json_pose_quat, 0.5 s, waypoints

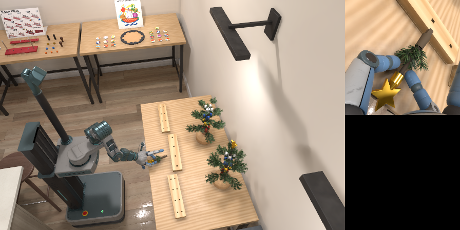R 596 -56 23, 78 10 -62, 13 -99 0, 18, tips 0 -18 157, 124 0 138, 0 19 158, -124 0 138. Base. Camera 638 -983 1665, 7 63 -77, 99 -12 -1
{"arm": {"position": [0.596, -0.056, 0.023], "rotation": [0.028, -0.899, -0.057, -0.433], "gripper": 0.018, "thumb": [0.000, -0.018, 0.157], "index": [0.124, 0.000, 0.138], "middle": [0.000, 0.019, 0.158], "ring": [-0.124, 0.000, 0.138]}, "base": [0.000, 0.000, 0.000]}

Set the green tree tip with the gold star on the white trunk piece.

{"arm": {"position": [0.597, -0.056, 0.022], "rotation": [0.027, -0.900, -0.056, -0.432], "index": [0.123, 0.000, 0.138], "ring": [-0.123, 0.000, 0.139]}}
